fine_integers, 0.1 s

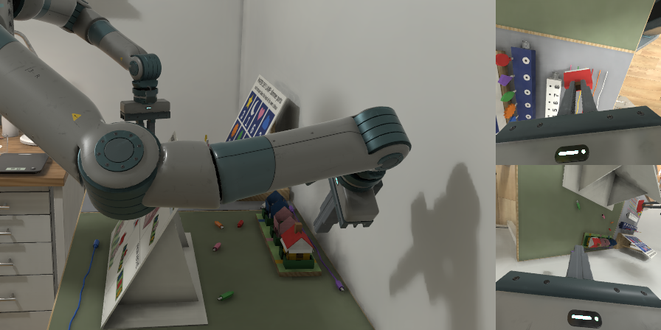R 690 -316 1021, -5 65 -76, -5 76 65, 0. L 395 420 917, 1 1 -100, -95 -31 -1, 13. Base. Camera 393 -1230 1412, 17 94 -29, 99 -16 5
69047,-31612,102147,1021,-29207,-10845,0,39467,41971,91733,-25381,18366,-32,1305,0,0,0

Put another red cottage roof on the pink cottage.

69065,-31613,102141,1021,-29197,-10866,0,41311,40076,93836,-23693,20517,-34,864,3,-13,-2
